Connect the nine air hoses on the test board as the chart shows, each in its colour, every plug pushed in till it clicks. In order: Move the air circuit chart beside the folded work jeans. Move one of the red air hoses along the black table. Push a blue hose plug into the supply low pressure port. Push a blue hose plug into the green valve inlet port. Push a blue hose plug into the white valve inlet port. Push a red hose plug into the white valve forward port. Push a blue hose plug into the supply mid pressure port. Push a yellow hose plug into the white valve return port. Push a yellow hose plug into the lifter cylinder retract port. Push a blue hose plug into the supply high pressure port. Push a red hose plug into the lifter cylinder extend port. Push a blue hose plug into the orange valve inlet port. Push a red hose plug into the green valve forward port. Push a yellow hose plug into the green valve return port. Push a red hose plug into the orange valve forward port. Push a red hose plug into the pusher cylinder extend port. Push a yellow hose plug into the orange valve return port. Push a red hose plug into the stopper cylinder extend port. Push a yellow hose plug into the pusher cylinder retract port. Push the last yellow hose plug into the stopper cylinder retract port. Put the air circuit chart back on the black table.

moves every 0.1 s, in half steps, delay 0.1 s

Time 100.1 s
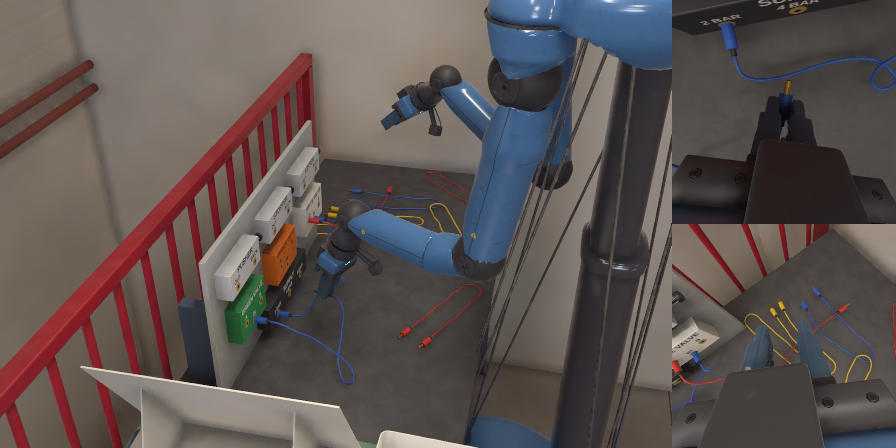C531 R529703711447567552570500572028e613696630 L485763612468594514554506584012e561697547

L464482545515456506500
L451488528505470506500
L455514514501484504500
L469542506
L487548500
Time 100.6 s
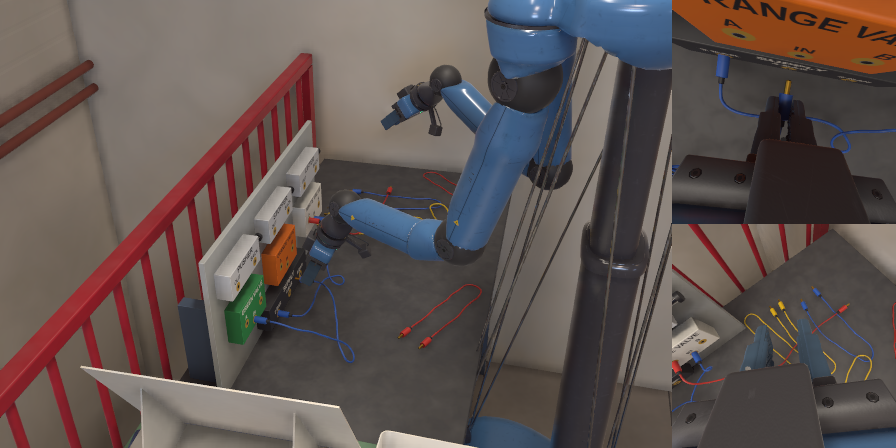C531 R529703711447567552570500572028e613696630 L475763621459591511527500596012e553694556

L500542497
L506530498
L507520500
L504510499
L502504499
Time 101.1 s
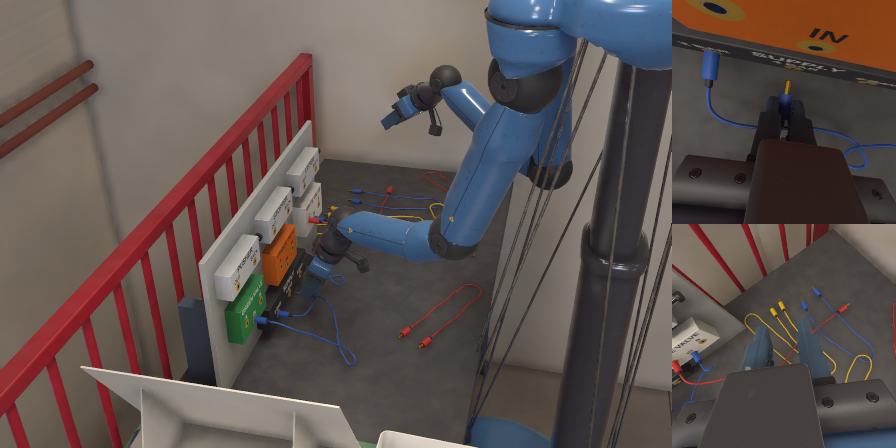C531 R529703711447567552570500572028e613696630 L475772621459590511527500596012e550693559

hold
hold
L498502504
L496506508
L494504509
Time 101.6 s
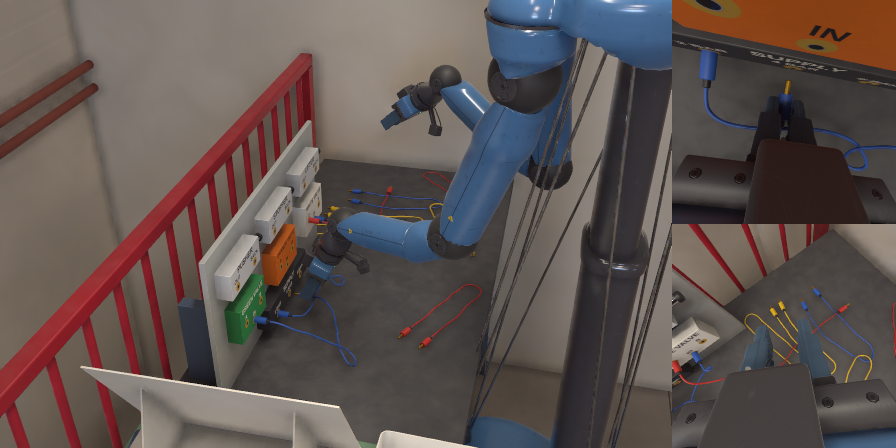C531 R529703711447567552570500572028e613696630 L474773621459591511527500596012e550693559

L492500506
L490500503
L490500503
L492498503
L492498503
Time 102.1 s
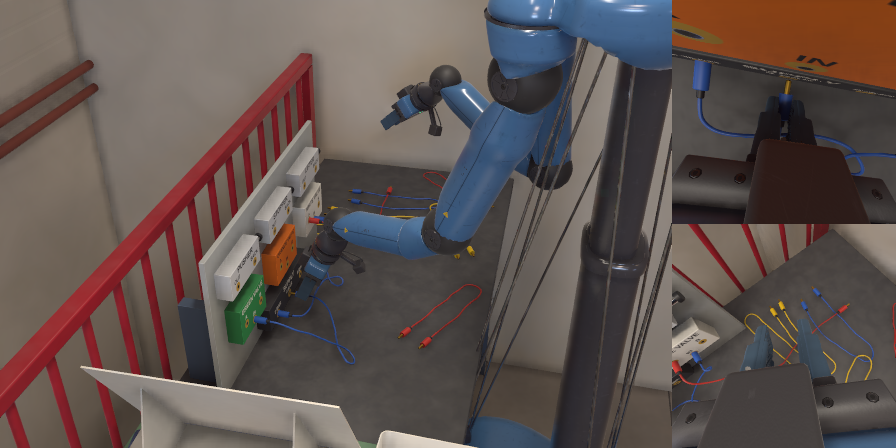C531 R529703711447567552570500572028e613696630 L472774622459591511527500596012e548692562

L488498504
L484500505
L476502508
L473502511
L476500508
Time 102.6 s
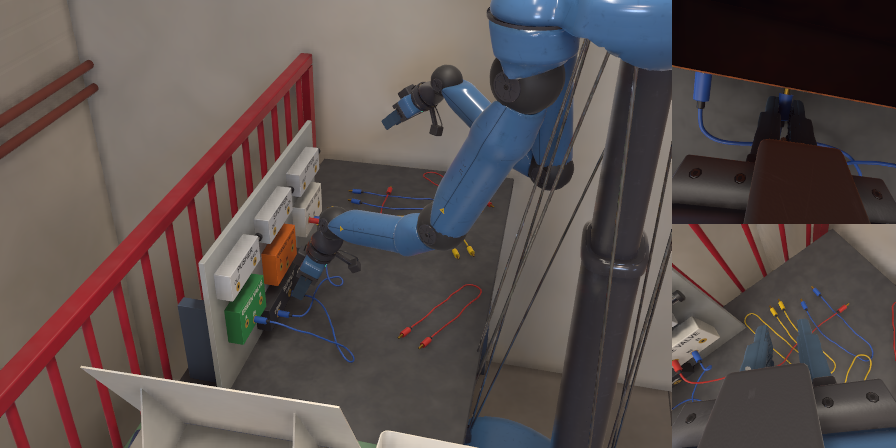C531 R529703711447567552570500572028e613696630 L469774623460591511527501596012e545690564

L474498509
L476498511502500503500
hold
L486498508
L491498504
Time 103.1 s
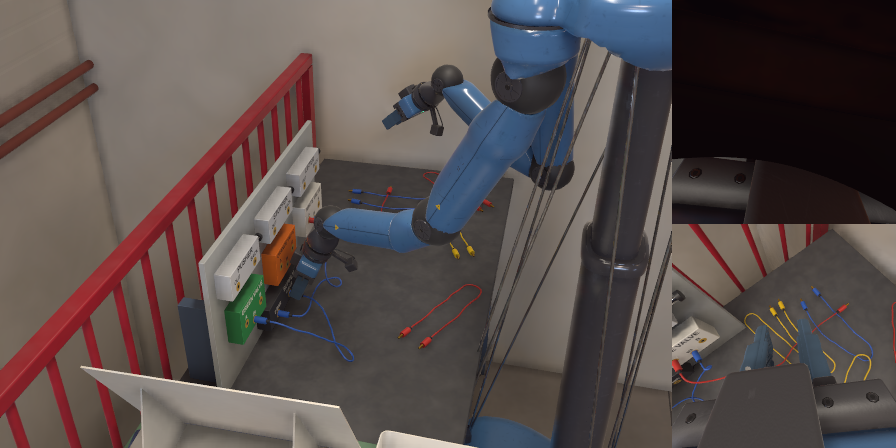C531 R530703711447567552570500572028e613696630 L468774623461592510527501596012e542689566

L497498502
L501498502
hold
L501498502
hold
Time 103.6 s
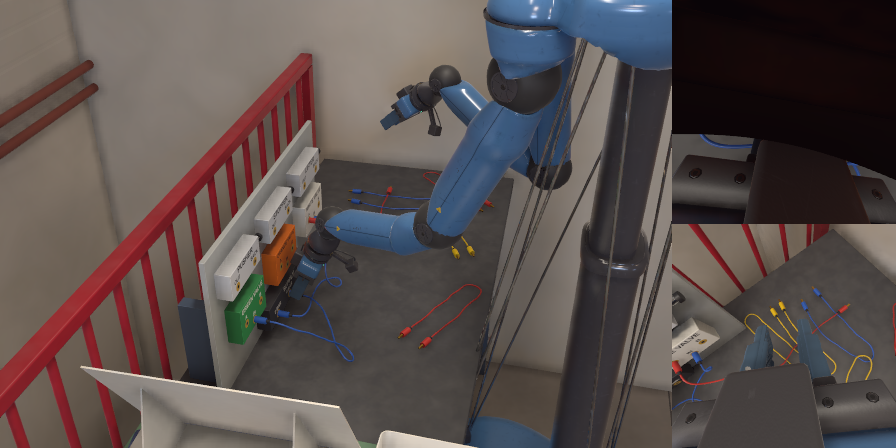C531 R529703711447567552570500572028e612696630 L468774623460591511527500596012e544690564

hold
L501500502500500500516
hold
hold
hold
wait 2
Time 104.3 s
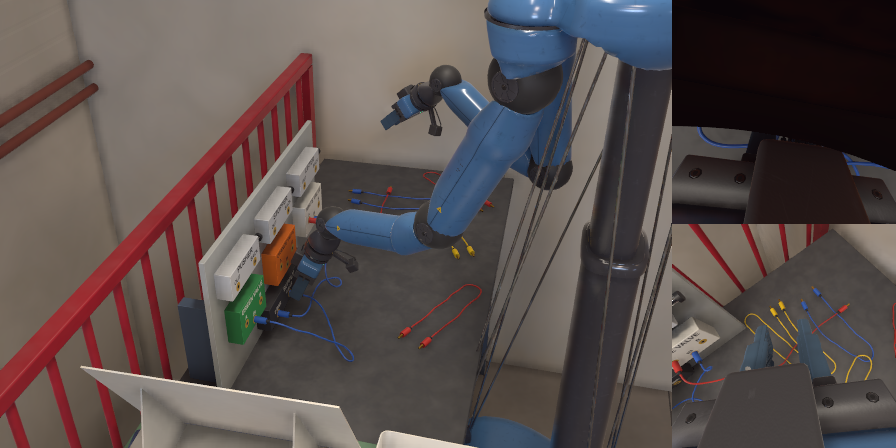C531 R529703711447567552570500572028e613696630 L468774624460591511527500596025e544690564

R498500501 L502498499
R494508505 L506488498
R484520512499498498500 L515478496
R469536519498494497500 L530466487
R455550524498492494500 L544454472496500501500
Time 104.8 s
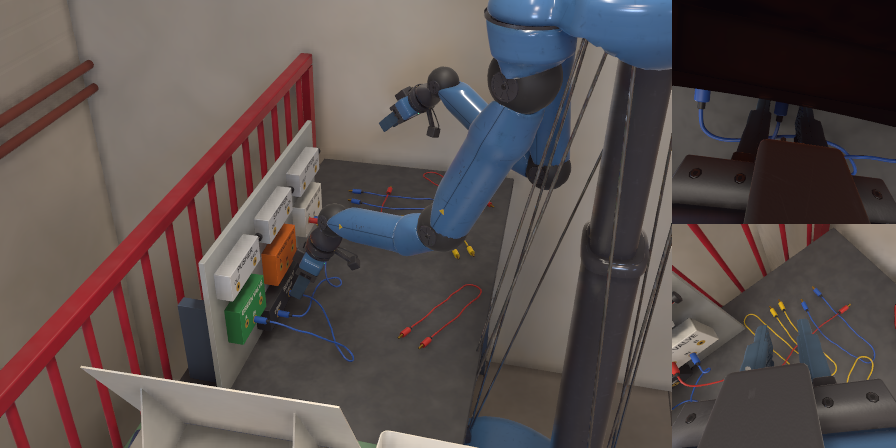C531 R527706712447568551569500572028e611697631 L470771623460591511527500596028e546691563

R448572527497490492500 L539442440488498501500
R443590531494488492500 L522432407481496502500
R437596533494488492500 L505432388480492500500
R433596534494488492500 L493438382484488499500
R436596534493486490500 L480444382494486499500
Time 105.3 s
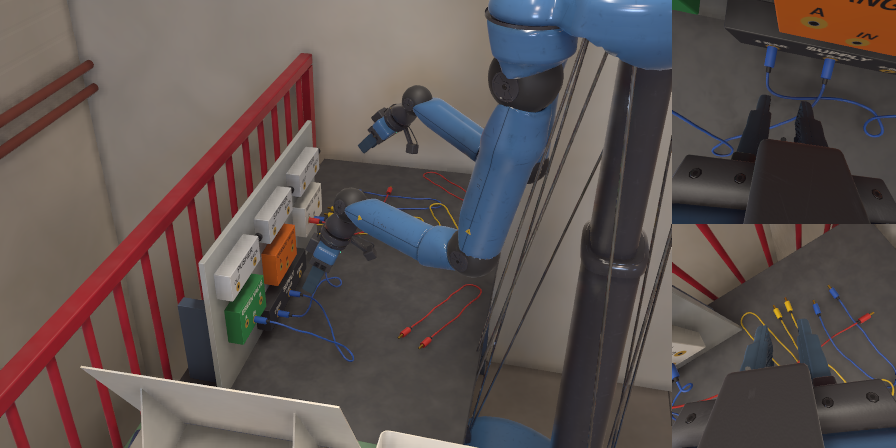C531 R512726720447573543562498578028e601698641 L478755604459591500524511596028e559696549

R440594533493486490500 L473446385502484503500
R445594530493488490500 L471446383508482507500
R451596525491488489500 L473444382512482509500
R459592519493488490500 L476442380513482513500
R464584512494490492500 L482440381512482516500
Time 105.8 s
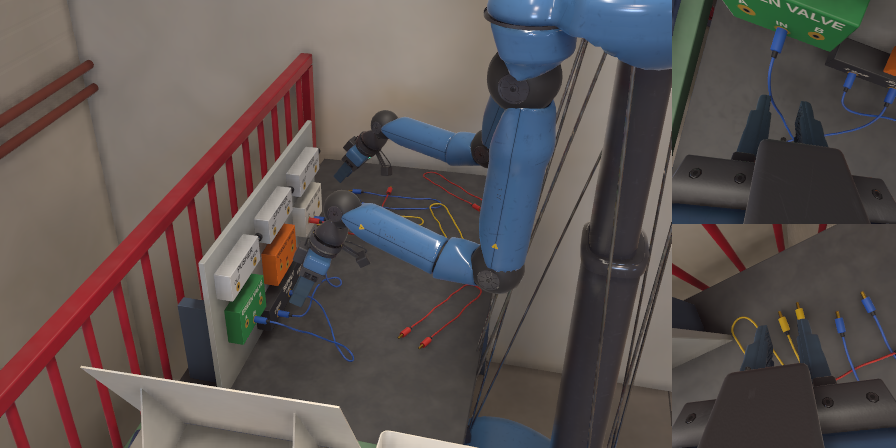C531 R496753728450581531552499586028e584695657 L472739573456590497510508599028e568698538

R475570507495492494500 L490438379512480519500
R484554502496494495500 L496436380509480521500
R493538500 L504430381505480524500
R497520500 L511422386504482525500
R502508499 L513420395501482524500
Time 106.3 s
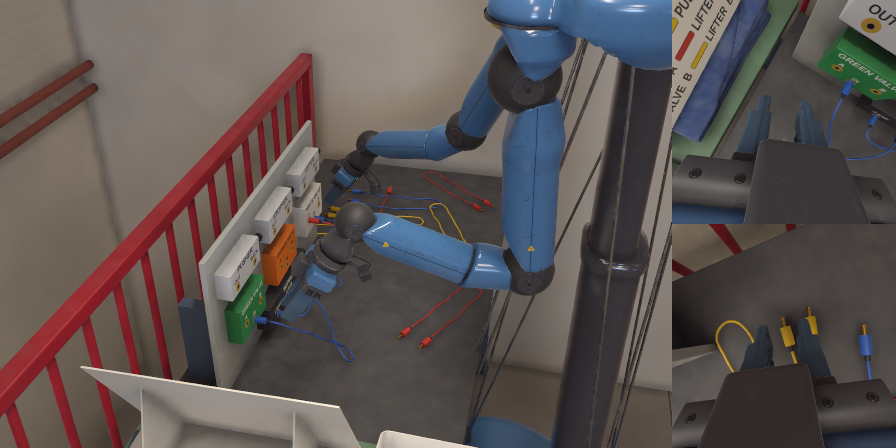C531 R489771730453585525546500589028e572689667 L470722540441581497492497600028e582697537

R502502499 L511426409495482524500
L501444432492488519500
L490464454490492513500
L489480476490494507500
hold
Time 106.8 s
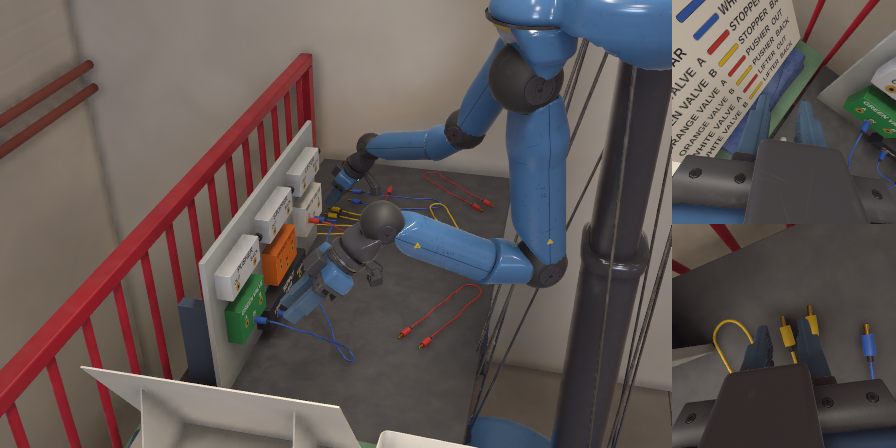C531 R489772730453585525546500589028e571689667 L472705519428568487481498598028e586696541

hold
hold
hold
hold
hold
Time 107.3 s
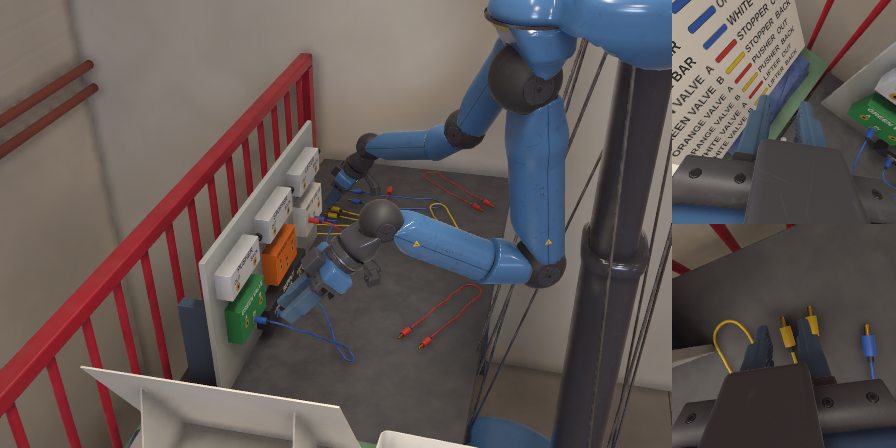C531 R489772730453585525546500589028e571689667 L472704518428567485480500598028e586696540

hold
hold
R503512498500502500493 L502500499
R508524494498504501500
R509532496498504501500
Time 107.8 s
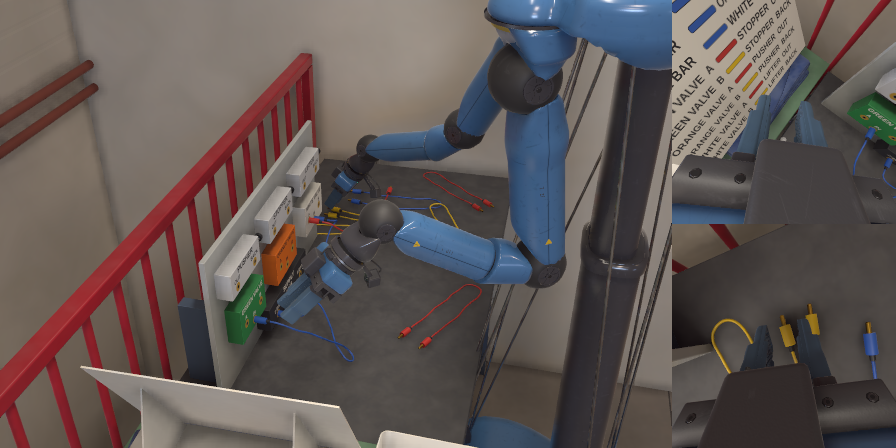C531 R490774730453585525547500588028e571688668 L472704518428567485480500598028e586696540

R506534498
R500530500
R500524500
R500516500
R502510499499502498479
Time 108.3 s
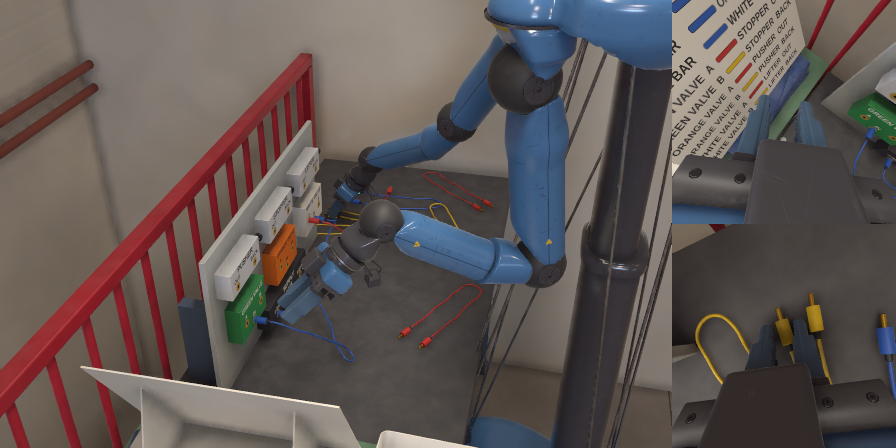C531 R491782729453585525548500588021e567686671 L472704518428567485480500598028e586696541

R500504500
R500502500500500500500
R502500499
hold
hold
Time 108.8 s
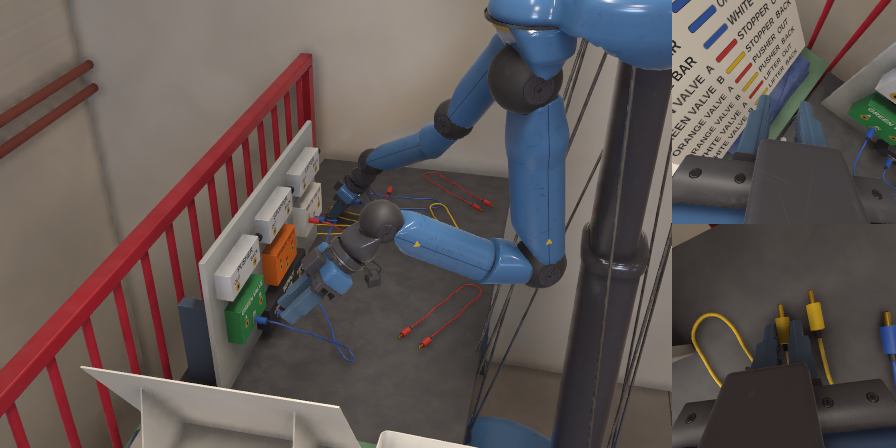C531 R491783729454585525549501587012e565684672 L472704518428567485480500598028e586696540

R500498500
R499492498
R497482500
R496462498
R494440492500498500500
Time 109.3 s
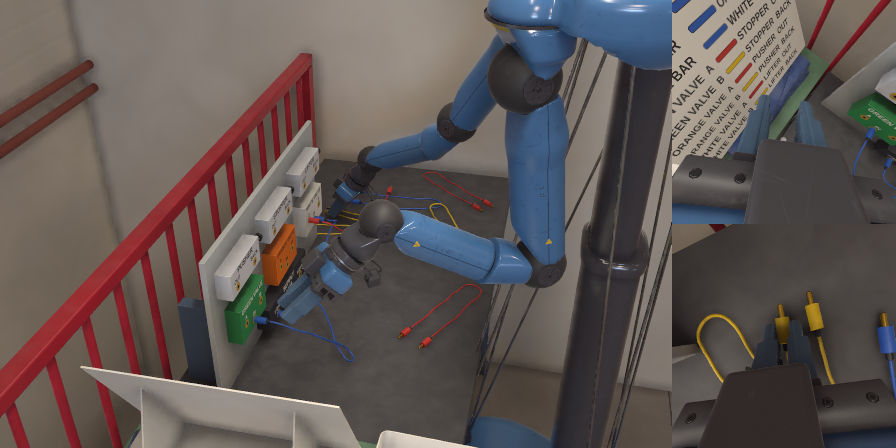C531 R490780729454585525549501587012e567686671 L472704518428567485480500598028e586696540

R494430459500494500500
R494428426501490502500
R502436403501486502500
R509444393500484500500
R517442391498484501500
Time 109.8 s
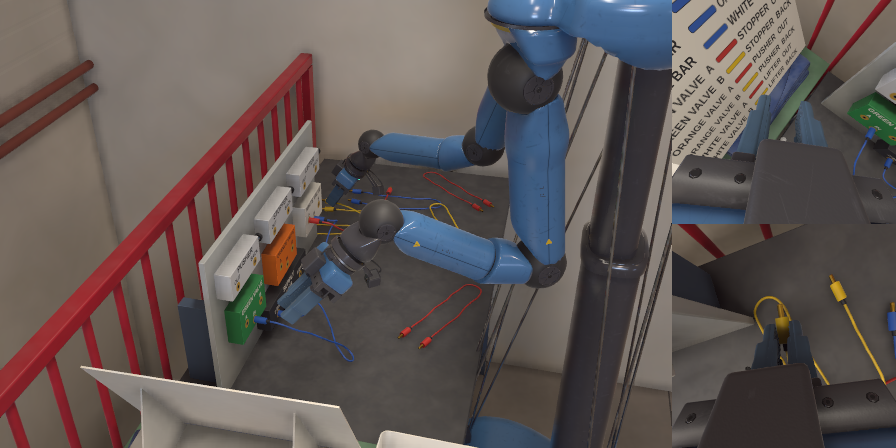C531 R490762712452585522541500591012e580694656 L472704518428567484479500598028e586696540

R523438392498486501500
R525438398500488500500
R524442409500488500500
R515454428497490500500
R504472446499492498500
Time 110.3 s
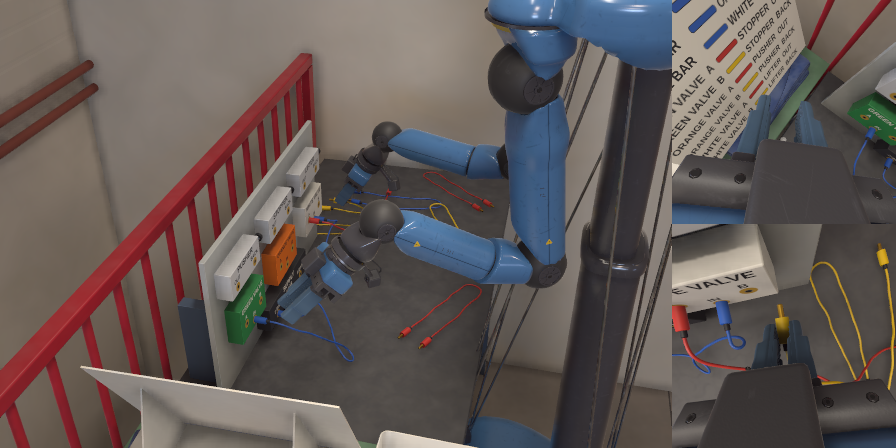C531 R497746685449585516530500595012e598698642 L472704518428567485479500598028e586696540

R483496475
R469514499
R470518507
R480512507
R491504504
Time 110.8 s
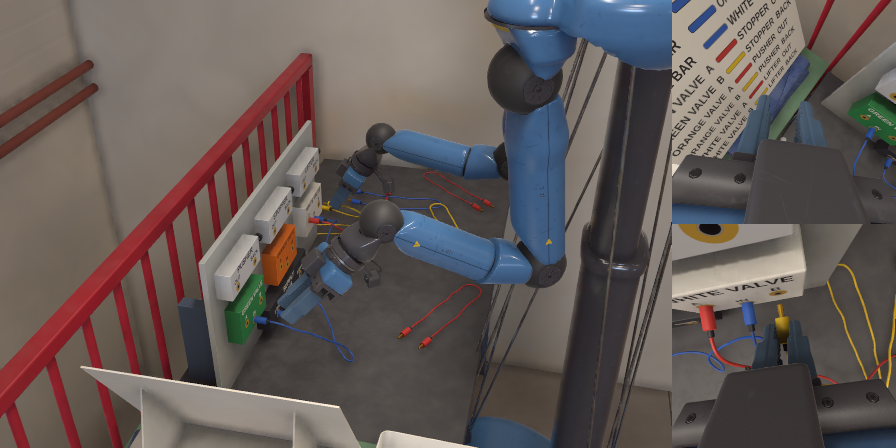C531 R492746682449585515528500596012e596698643 L471704518428567485480500598028e586696541

R498500501
hold
hold
R496502501
R493504500
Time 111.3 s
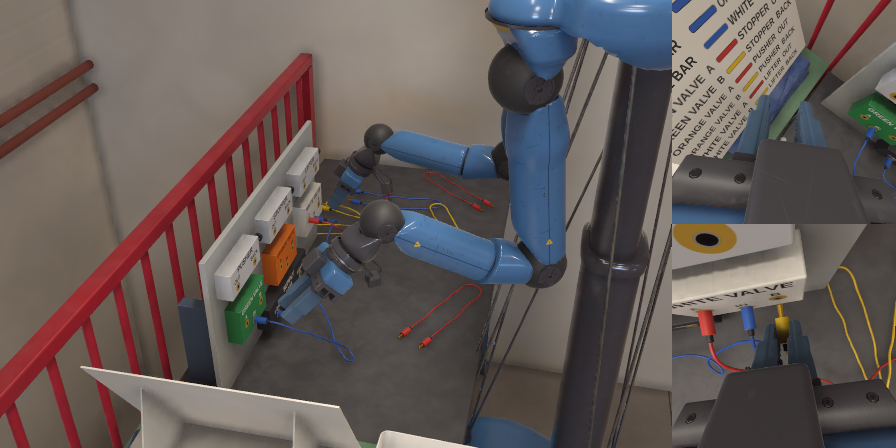C531 R491747682449585515528500596012e595698643 L472704518428567485480500598028e586696540

R490502500
R491500502
R492498503
R492498503
R487498503
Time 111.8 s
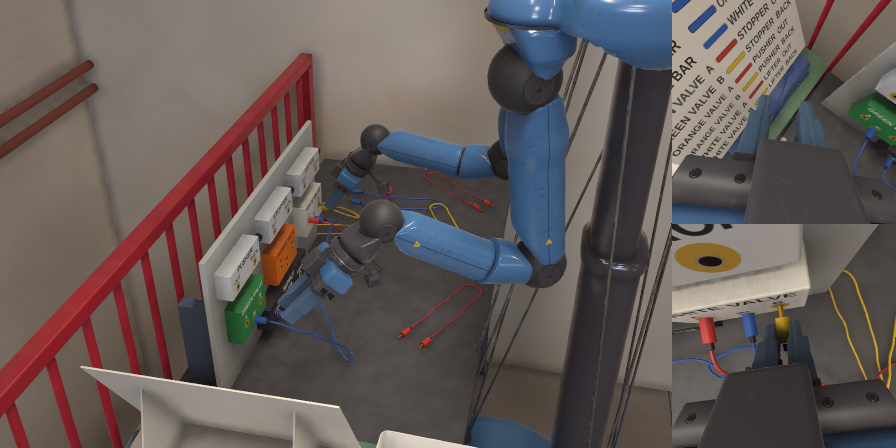C531 R489747682449585515528500596012e593697644 L472704518428567485480500598028e586696540

R484500505
R479498506
R476498505
R472498506
R472498506
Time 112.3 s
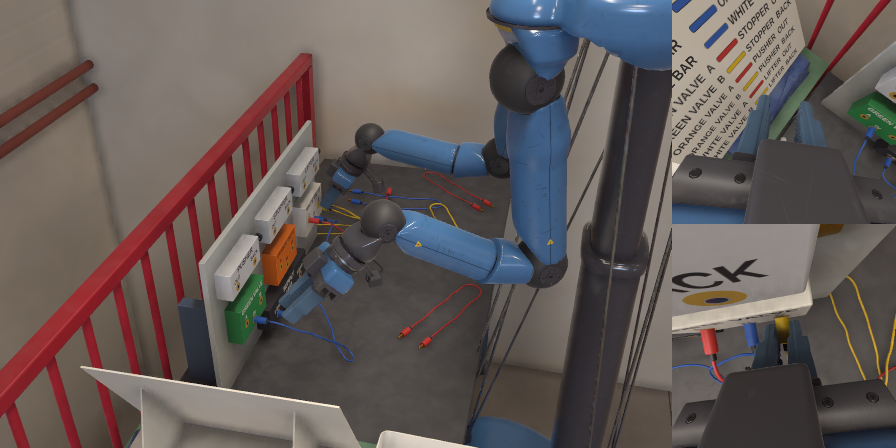C531 R486747683451586514528500596012e589697645 L472704518428567485480500598028e586696540

R473498508
hold
R479498506
R485500504
R491500502
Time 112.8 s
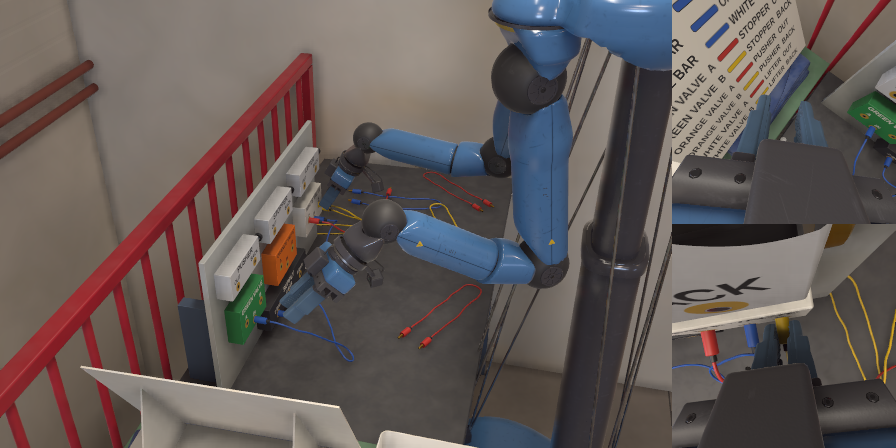C531 R486747683452586514528500596012e588697646 L472704518427567485480500598028e586696540

R496500501
R496500501501498504500
hold
hold
R496500501500500503516
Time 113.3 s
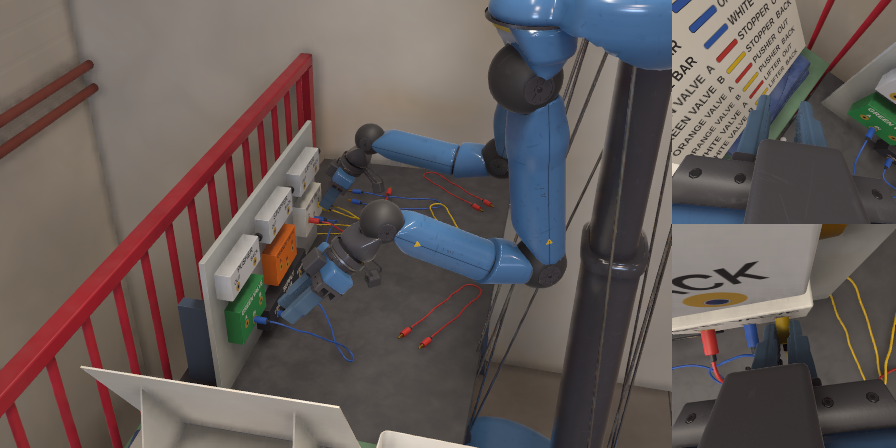C531 R486747683450585514527500596012e590697645 L472704518428567485479500598028e586696541

hold
R496500501
hold
hold
hold
R502498499
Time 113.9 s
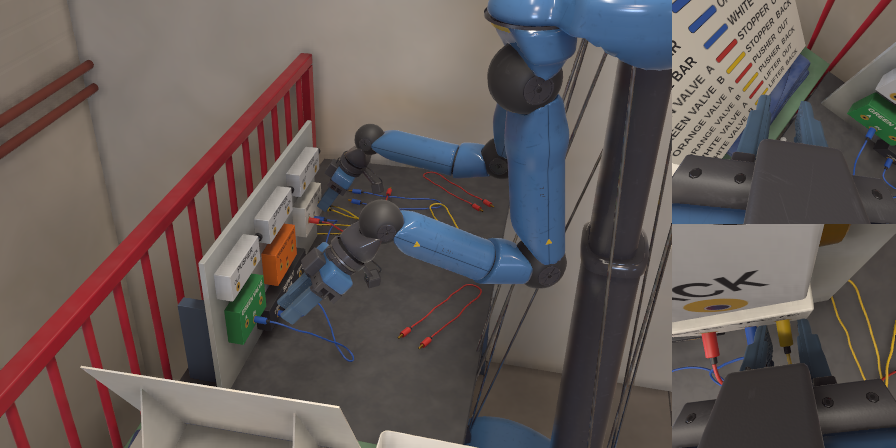C531 R485747683449585514527500596028e590697645 L472704518428567485479500598028e586696540

R509490498
R515480496
R527470489
R536460475501496502500
R526452442504488505500
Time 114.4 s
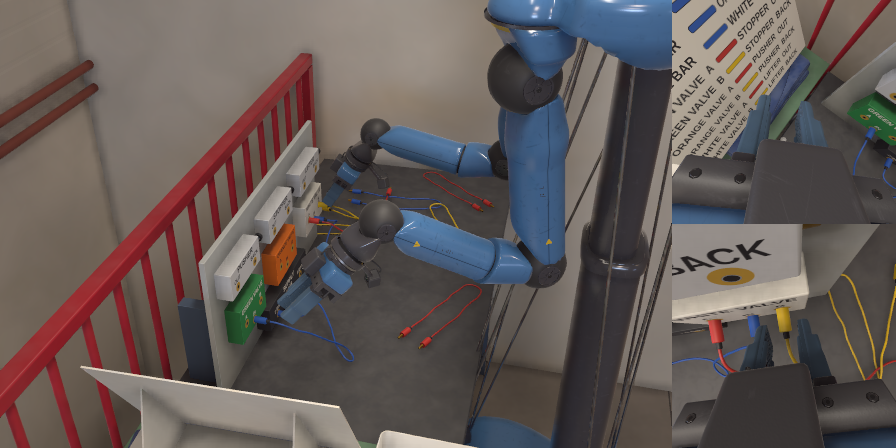C531 R490742682449585514527500596028e593697644 L472704518428567485480500598028e586696540

R508444411503482508500
R497442391503476510500
R495444385501474512500
R500448384501474512500
R505448385500474513500
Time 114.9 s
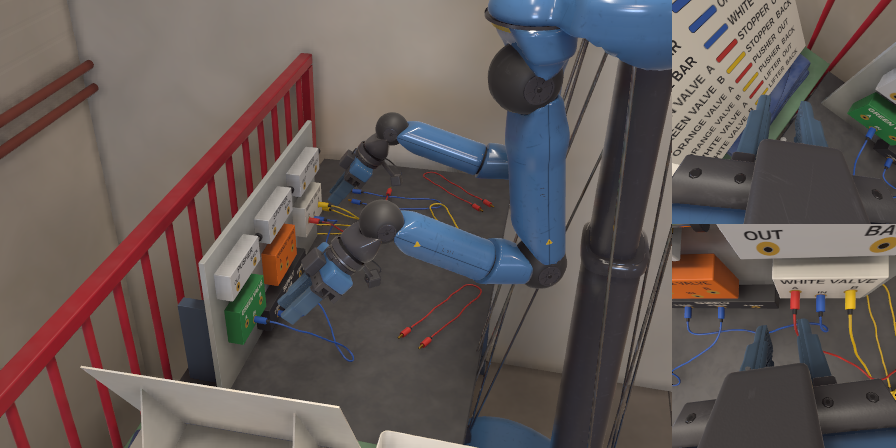C531 R492727655440580506508499600028e604698640 L472704518428567485479500598028e586696540

R514448383500472513500
R521448386499472511500
R529450390497472512500
R534454396497472512500
R535456408496474511500
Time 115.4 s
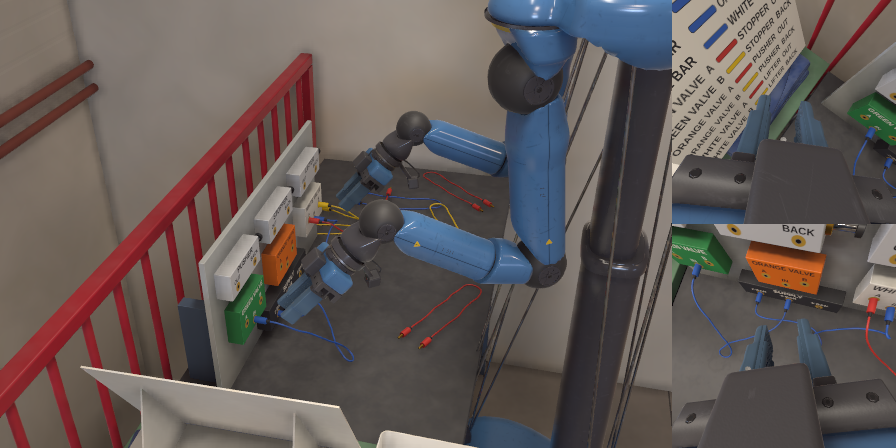C531 R498713625432572489483499599028e612697642 L472704518428567485479500598028e586696540

R533458422496478511500
R526468445496484508500
R516478465498488504500
R508490484498494501500
hold
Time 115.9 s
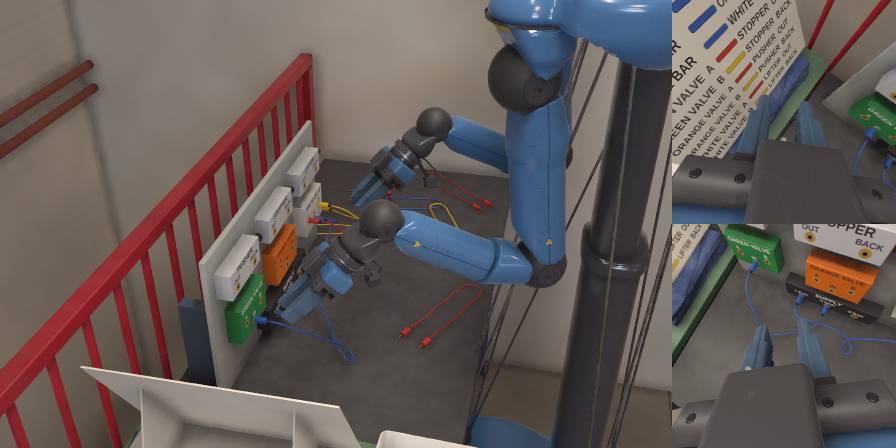C531 R506704609429567477468499595028e617696646 L472704518428567485480500598028e586696540

R500500497
hold
R500500500
L500500500
R500510500e502510499 L500510500e500510500
R500526500e500526500 L500526500e500526500
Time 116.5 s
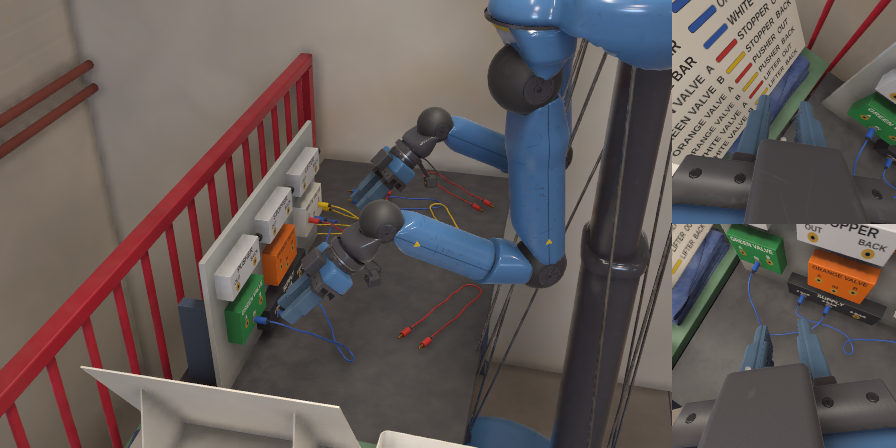C531 R506704609429567476468500595028e617696646 L472704518428567485480500598028e586696540

R500540500e503538500 L500540500e501538502
R500548500e504540502 L500548500e504540502
R500546500e504540502 L500546500e504540502
R500540500e502540499 L500540500e500540500
R500528500e496540498 L500528500e494540499
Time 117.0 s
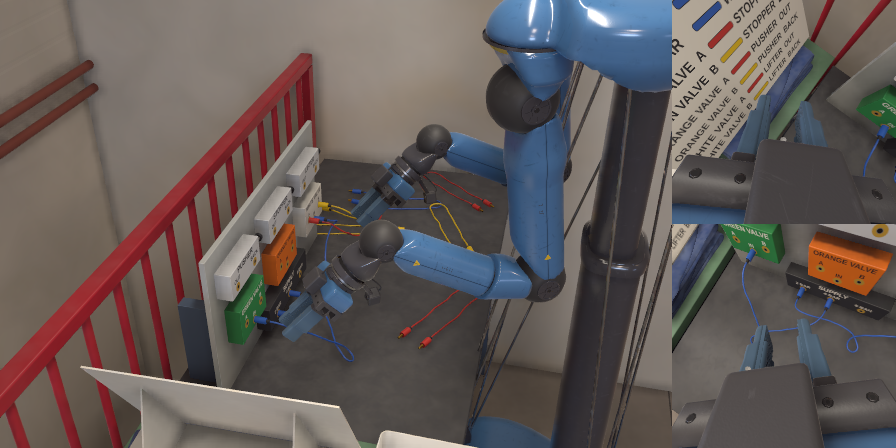C531 R506715609430567476468500595028e618705647 L472715518428567485480500598028e587706541

R500512500e496526498 L500512500e494526499
hold
hold
hold
hold
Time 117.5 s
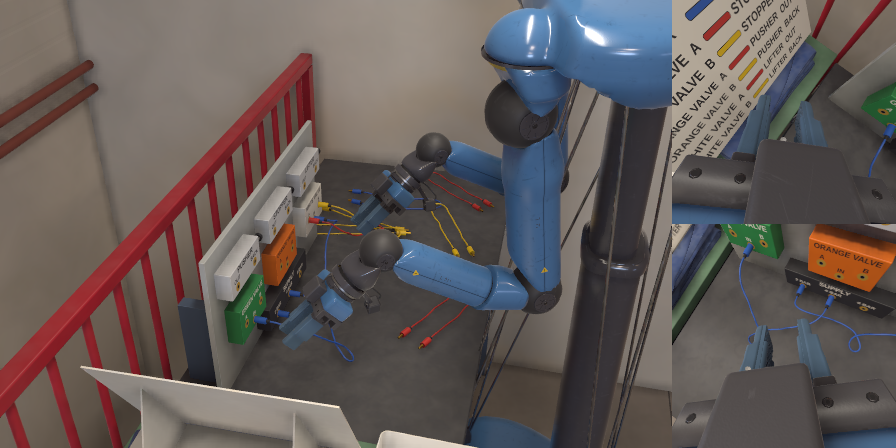C531 R506719609429567476468500595028e617711646 L471719518428567485480500598028e586711540

R498496514499506498500
R494492532499512496500
R491490554498522491500
R490490579497530487500
R486494607497536482500
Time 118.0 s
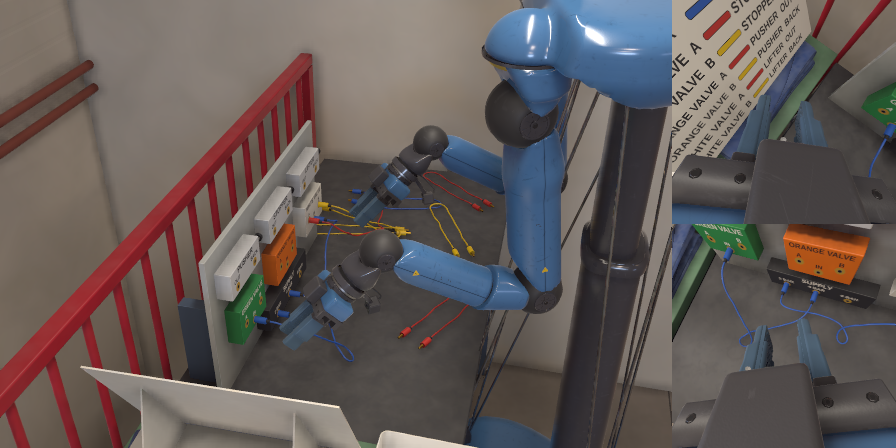C531 R504717618430570484480502598028e616711645 L472719518428567485480500598028e586711540

R482504625494538479500
R482518625493530478500
R484532621490518477500
R487542615487506483500
R490546616486498488500
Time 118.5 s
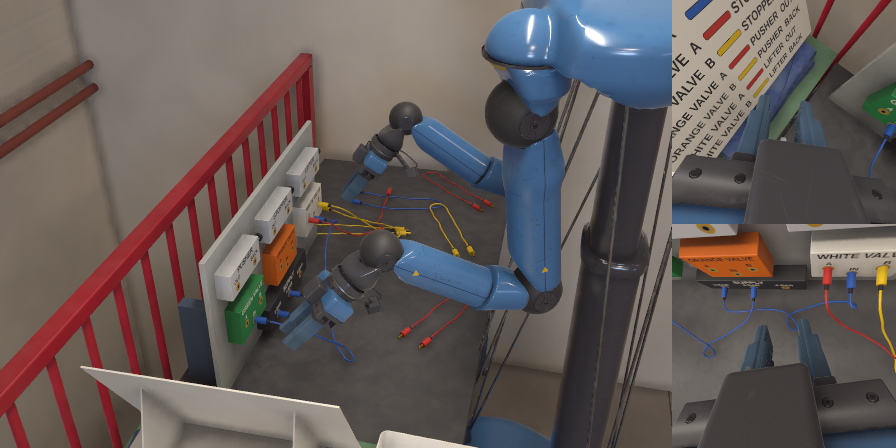C531 R499722650443582494506511599028e603712641 L472719518428567485480500598028e586711540

R493546616484496495500
R499544617483498501500
R503540619486502505500
R502536624489508506500
R499542627494514505500
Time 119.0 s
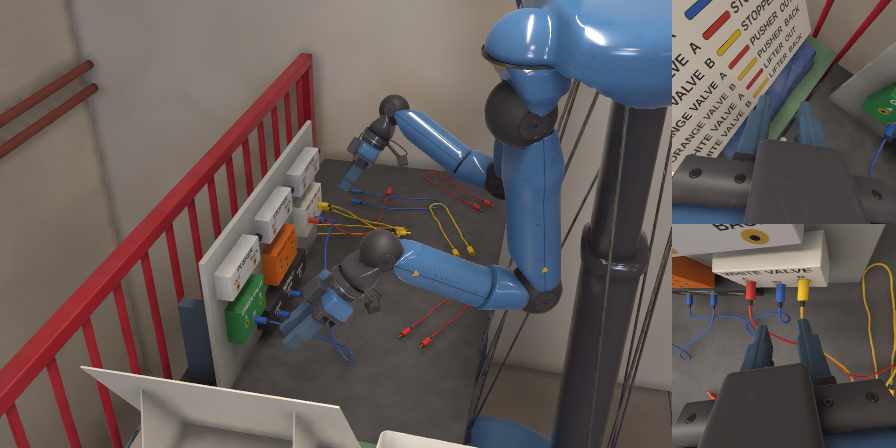C531 R498734682444581481505526596028e593712647 L472719518428567485480500598028e586711541

R495550625498520504500
R487556621503526500500
R477562618508528494500
R469566614514530489500
R464568608520532487500
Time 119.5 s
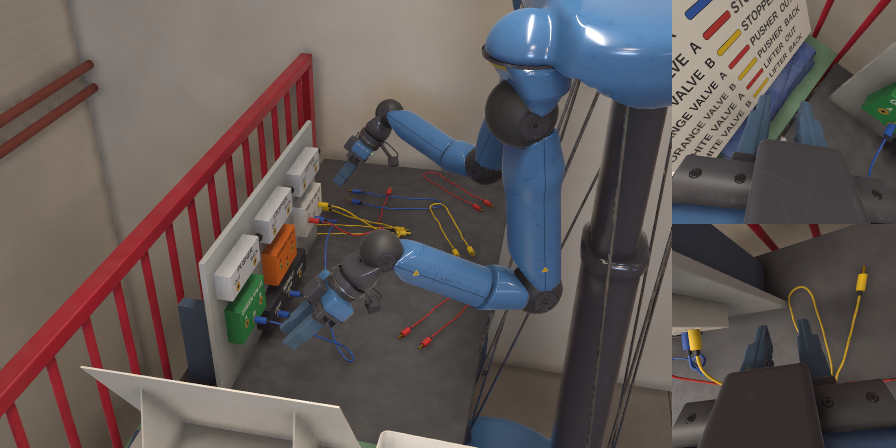C531 R494749716441581493525526593028e584709660 L472719518428567485480500598028e586711541

R461564598525530486500
R462560585526524485500
R470554563523518487500
R479550539518510494500
R488540517510504497500
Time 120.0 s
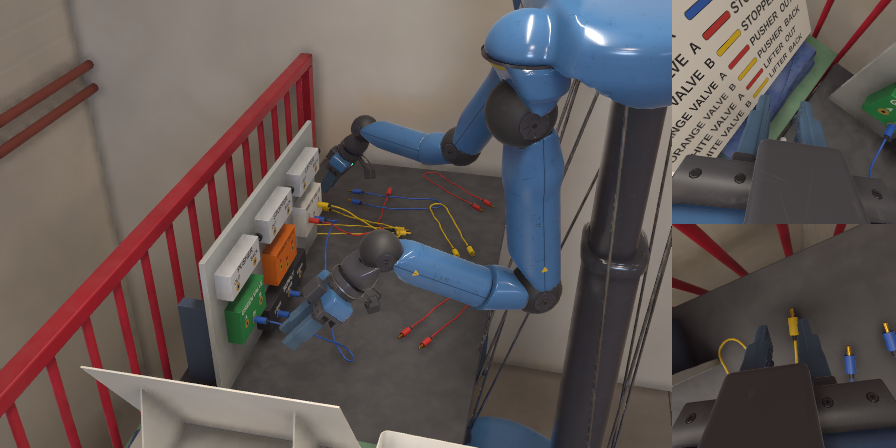C531 R485766739452585521546504589028e570702671 L471719518428567485480500598028e586711540

R494528502506502498500
R498514497
hold
hold
hold
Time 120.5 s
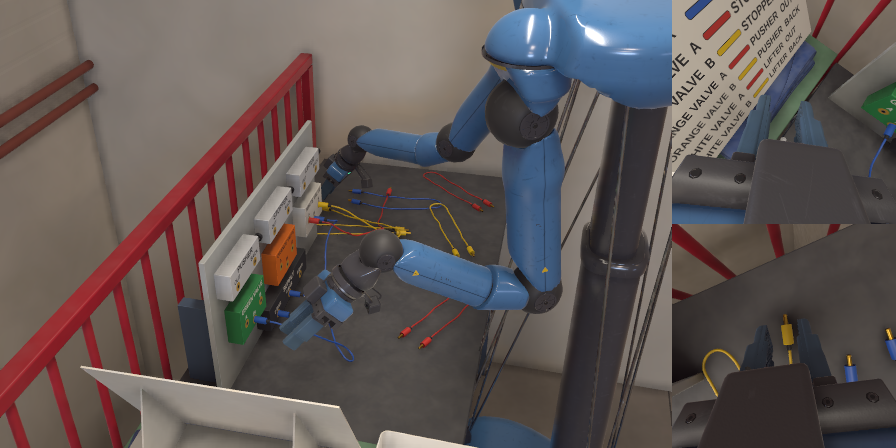C531 R484771740454585525547500588028e567700673 L472719518428567485480500598028e586711540

hold
hold
R502512499500502500500
R505528496500504500500
R505538496
R502542499501502502500
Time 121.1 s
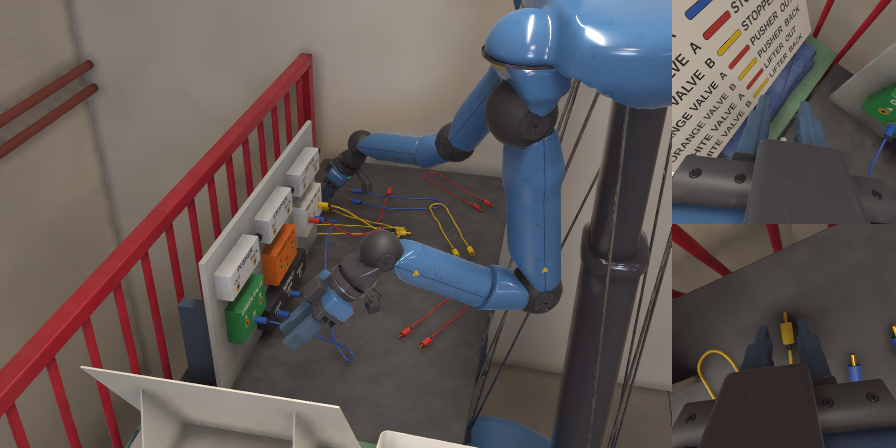C531 R485776740454585526549500587028e567700673 L472719518428567485480500598028e586711540

R500536500
R500528500
R500518500
R502512499500500500472
hold
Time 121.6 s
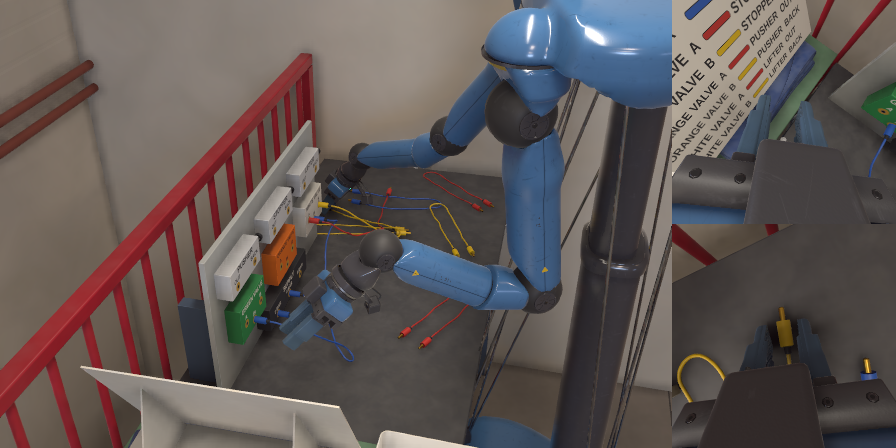C531 R485783740454585526549500587028e564697676 L472719518428567485480500598028e586711540

hold
R502504499499500498500
hold
hold
hold
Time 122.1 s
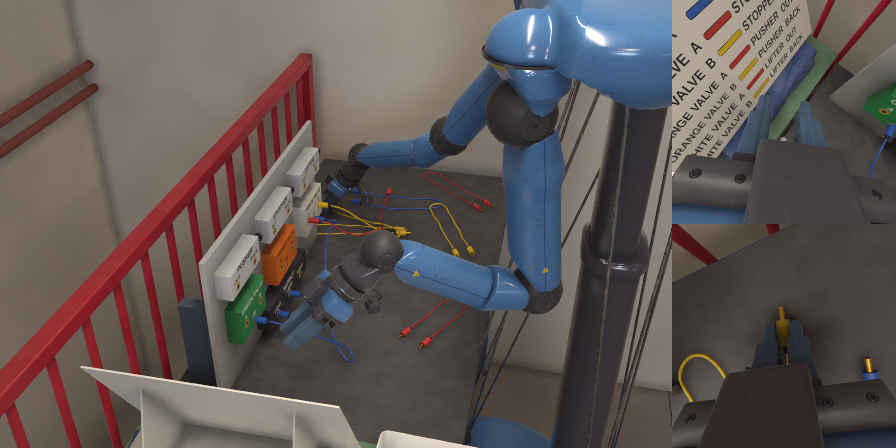C531 R484783739454585526549500587012e563697676 L472719518428567485479500598028e586711540

R501494502
R500478503
R498454501
R501434492
R509422466496496498500
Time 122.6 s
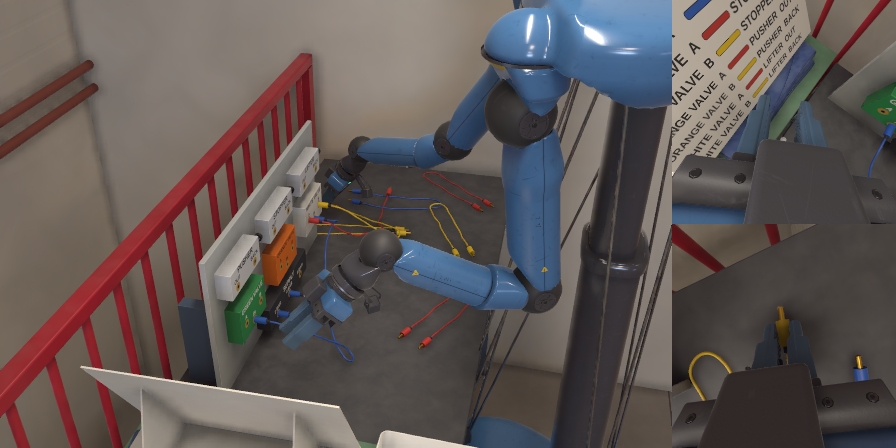C531 R485777740454585526549500587012e566699673 L471719518428567485480501598028e586711541

R517418439491492494500 L502500499
R523416422492490493500
R523412412494488492500
R521412409498488491500
R514410409504488492500
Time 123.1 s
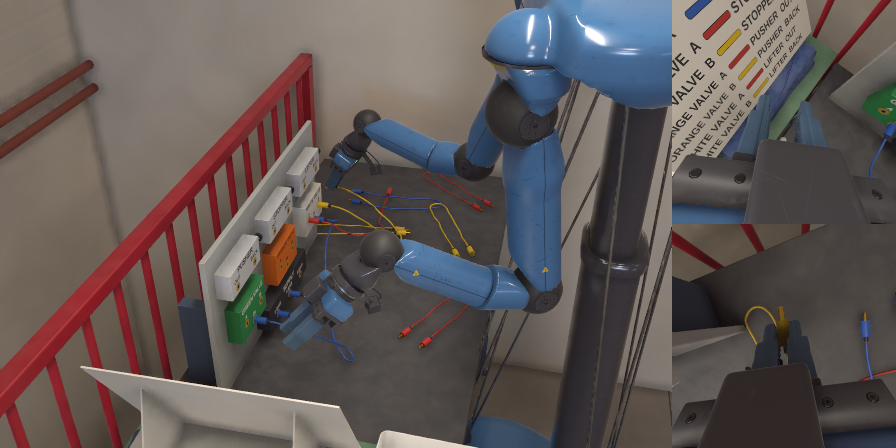C531 R490753721457588519543502590012e577707661 L472719518428567484479500598028e586711540

R512406407507490492500
R514404406508492494500
R522406410506492498500
R530410414506494501500
R527422417502492506500
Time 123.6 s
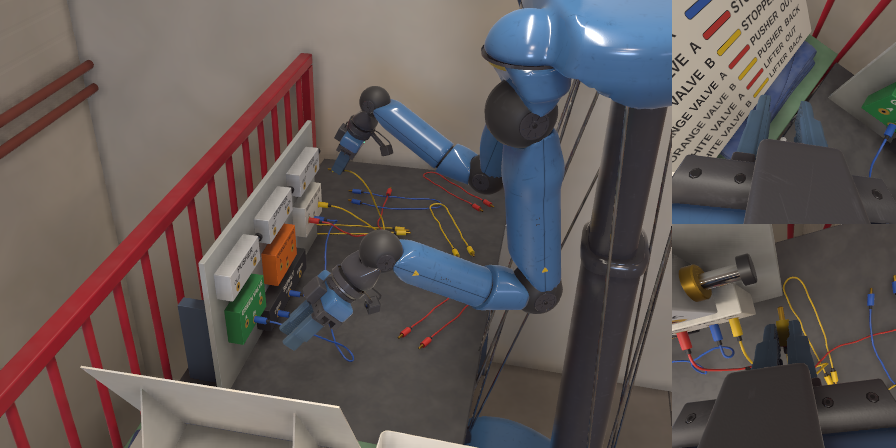C531 R496728696459589522535494593012e583710651 L471719518428567485479500598028e586711540

R518438415497490510500
R500464427494490512500
R479486446491490512500
R465506474493492508500
R462518499
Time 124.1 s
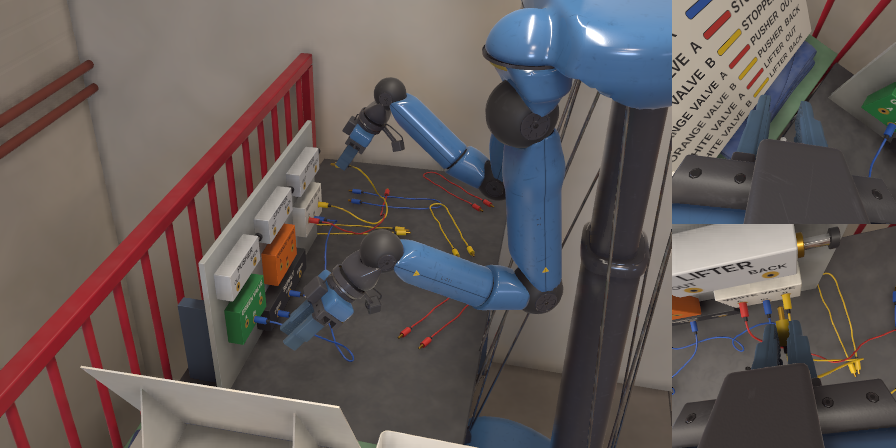C531 R497716678450585515528499596012e588711646 L472719518428567485480500598028e586711540

R468518507
R479512506
R490504503
hold
hold
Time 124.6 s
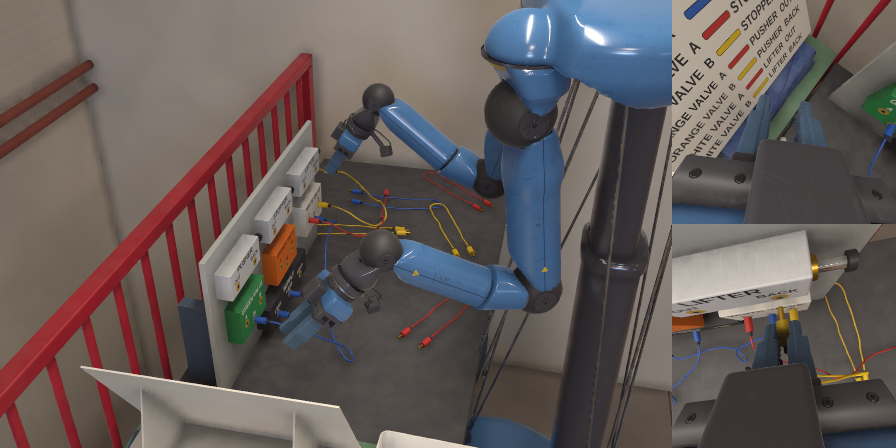C531 R490720679449585514527500596012e585711647 L472719518428567485480500598028e586711541

hold
hold
hold
hold
R502500499
hold
